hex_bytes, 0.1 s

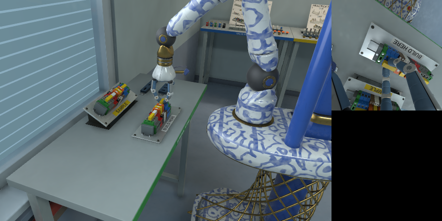R 6 470 925, -1 100 1, -34 0 -94, 81, tips 0 -119 120, 12 5 149, -12 5 149. Base. Camera 551, 2 49 87, 100 -4 0

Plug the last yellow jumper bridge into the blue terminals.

7FF80181D800800800892800800800800800800800800800800800800
